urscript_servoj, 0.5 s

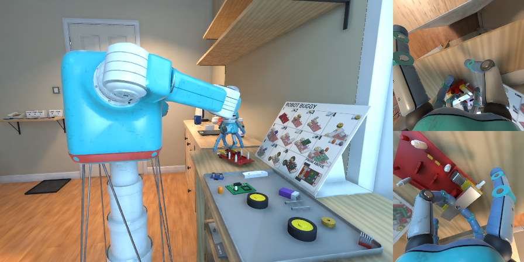R joints 83 -5 -65 48 71 -88 -31, 468 104 861, 1 0 -100, -12 99 0, 18, tips 0 -17 110, 75 0 122, 0 15 110, -75 0 122. L joints 76 49 -69 80 -93 88 62, 541 241 910, 0 0 -100, 96 28 0, 33, tips 0 23 123, 95 0 109, 0 -23 123, -100 0 105. Torso joints 429. Base. Camera 63 -761 1111, 27 95 -17, 96 -27 -1
servoj([1.4442, -0.0864, -1.1393, 0.8293, 1.2429, -1.5410, -0.5363]) # right
rq_move(219) # right
set_thumb([0.000, -0.017, 0.110]) # right
set_index([0.075, 0.000, 0.122]) # right
set_middle([0.000, 0.015, 0.110]) # right
set_ring([-0.075, 0.000, 0.122]) # right
servoj([1.3293, 0.8471, -1.2094, 1.3974, -1.6283, 1.5284, 1.0866]) # left
rq_move(189) # left
set_thumb([0.000, 0.023, 0.123]) # left
set_index([0.095, 0.000, 0.109]) # left
set_middle([0.000, -0.023, 0.123]) # left
set_ring([-0.100, 0.000, 0.105]) # left
set_torso([0.429])
set_base([0.000, 0.000, 0.0000])

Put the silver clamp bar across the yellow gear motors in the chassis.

servoj([1.4368, -0.0906, -1.1434, 0.8224, 1.2380, -1.5330, -0.5399]) # right
rq_move(249) # right
set_thumb([0.000, -0.010, 0.106]) # right
set_middle([0.000, 0.005, 0.104]) # right
set_index([0.098, 0.000, 0.106]) # left
set_ring([-0.100, 0.000, 0.104]) # left
set_base([0.000, 0.000, 0.0004])
